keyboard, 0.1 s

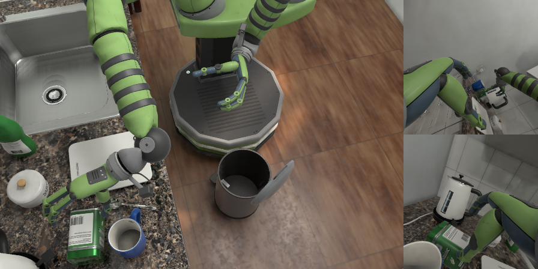R -273 802 227, -41 85 -33, -83 -50 -25, 99, tips 15 -16 143, 23 98 144, 6 98 144. L 30 799 588, -84 0 -55, -55 0 84, 112, tips 15 23 143, 23 -104 144, 6 -104 144. Camera 1837, 1 88 48, 100 -1 0

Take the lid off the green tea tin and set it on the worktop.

R> f3 s2 i2 e2 l2 x1 L> x1
